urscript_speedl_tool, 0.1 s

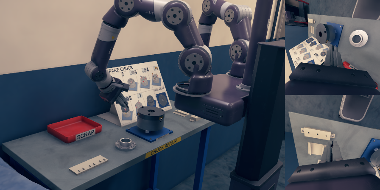R 313 504 1528, 0 100 0, -35 0 -94, 9. L -49 425 1203, 47 71 53, -47 71 -53, 4. Base. Camera 616, 2 30 95, 100 -7 0

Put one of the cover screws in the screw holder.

speedl(in_tool([0.019, -0.069, 0.084, -0.02, 0.02, 0.86]), a=5) # right
rq_move(255) # right
speedl(in_tool([0.000, 0.000, 0.000, 0.00, 0.00, 0.00]), a=5) # left
rq_move(255) # left
set_base([0.000, 0.000, 0.00])
